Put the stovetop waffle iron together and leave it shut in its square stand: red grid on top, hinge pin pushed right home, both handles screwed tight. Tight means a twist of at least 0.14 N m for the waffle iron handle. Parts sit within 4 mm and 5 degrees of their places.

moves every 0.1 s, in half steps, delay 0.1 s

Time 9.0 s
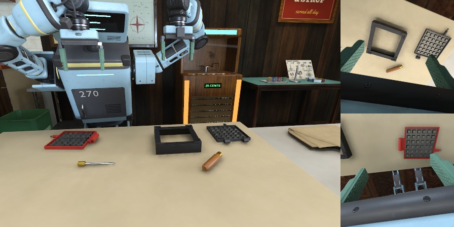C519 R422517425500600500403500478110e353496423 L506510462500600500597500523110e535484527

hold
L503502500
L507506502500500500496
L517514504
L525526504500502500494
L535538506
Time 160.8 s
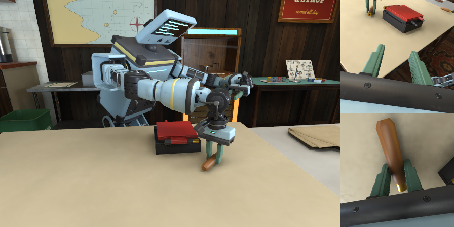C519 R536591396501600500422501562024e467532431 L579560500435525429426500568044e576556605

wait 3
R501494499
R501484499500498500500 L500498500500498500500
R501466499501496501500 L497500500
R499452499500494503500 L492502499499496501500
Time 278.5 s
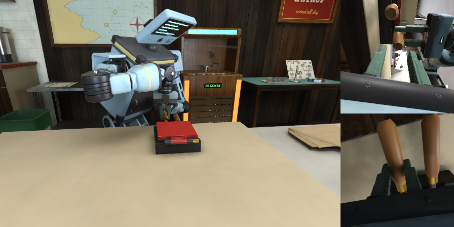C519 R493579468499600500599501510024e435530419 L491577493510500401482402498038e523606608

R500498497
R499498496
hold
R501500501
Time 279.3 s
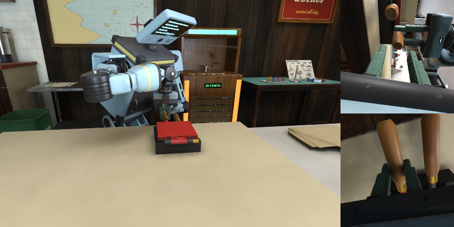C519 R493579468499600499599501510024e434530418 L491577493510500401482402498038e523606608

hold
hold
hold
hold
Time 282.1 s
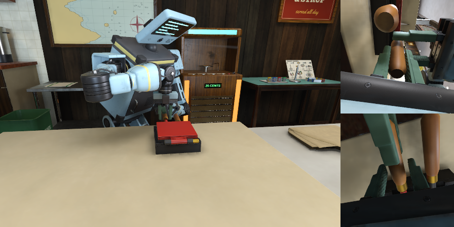C519 R493579468499600500600501510038e434530418 L493577473511500401483401498024e523605589

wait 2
L499500499503500482500
L499500499506500449500
L501500499509502428500
L501502499509502423500
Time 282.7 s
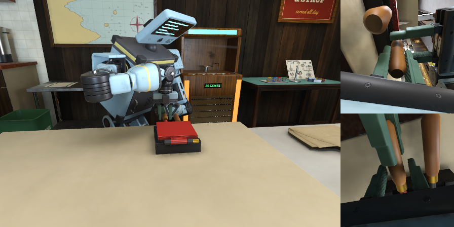C519 R493579468499600500600501510038e435530418 L493577473511500401459409495024e526603588

L500502497509500423500
L500502497510500421500
L501502499509500420500
L501502499509500423500
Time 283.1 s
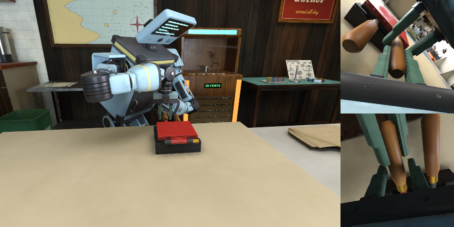C519 R493579468499600499600501510038e435530418 L492576473511500401414449491024e538596581

L501502499509500423500
L501502499509500423500
L501502499509498423500
L501502499508498421500
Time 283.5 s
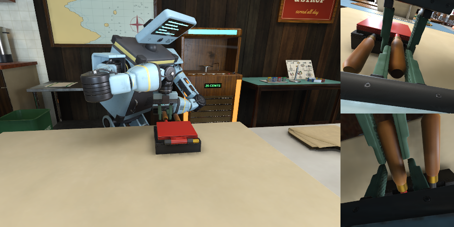C519 R493579468499600500600501510038e435530418 L492576473510500401401507490024e547588574

L503502497508498421500
L503502497509498423500
L503502497509498423500
L501502499509498423500
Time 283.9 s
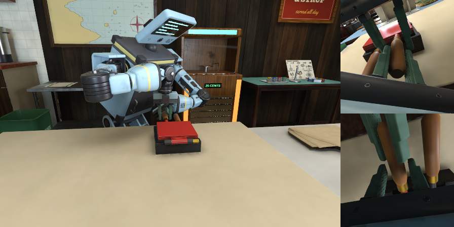C519 R493579468499600499600501510038e435530418 L492576473511500401423563492024e553578567

L501502499508500421500
L501502499508500421500
L500500497507498424500
L500500497507498424500
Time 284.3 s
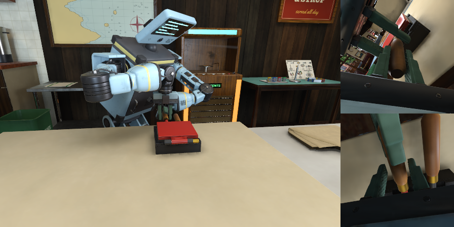C519 R493579468499600500600501510038e435530418 L492577473510500401472596497024e556566559

L501500499507500424500
L501500499505500448500
hold
hold
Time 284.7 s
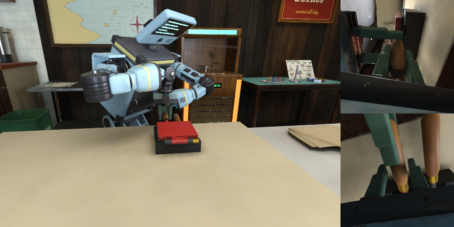C519 R493579468499600500600501510038e435530418 L493577472510500401517598502024e557553550

hold
L500500500500500500507
hold
hold
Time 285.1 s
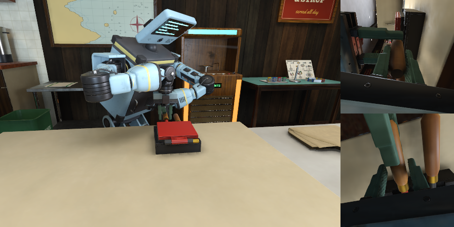C519 R493579468499600500600501510038e435530418 L493577472510500401517598502024e557552549

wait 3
L500500500500500500515
L500500500500500500514
hold
hold
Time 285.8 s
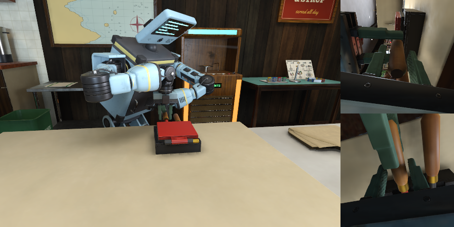C519 R493579468499600500600501510038e434530418 L493577472510500401518598502038e557552549

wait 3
L500500500499500514500
L500500500496500547500
L500500500491500572500
L500500500491500580500
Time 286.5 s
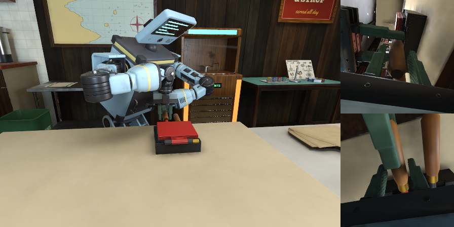C519 R493579468499600500600501510038e434530418 L493577472510500401501600500038e557555552

L500500500492500582500
L501500501491502583500
L501500501491502583500
L500500500491500583500
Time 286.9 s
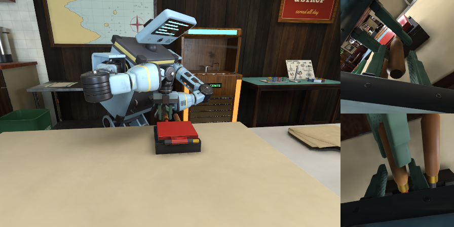C519 R493579468499600500600501510038e434530418 L493577472510500401449586495038e556569561

L500500500492500582500
L500500500491500580500
L500500500491500580500
L500500500492500579500
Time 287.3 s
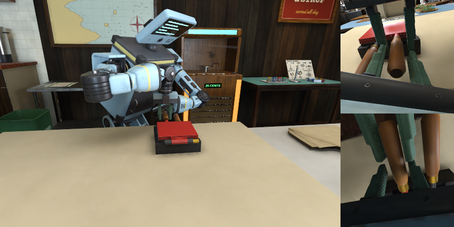C519 R493579468499600500600501510038e434530418 L493577472510500401408538491038e551582570

L499498501491500577500
L499500501491500577500
L500502500491500577500
L500500500493500576500
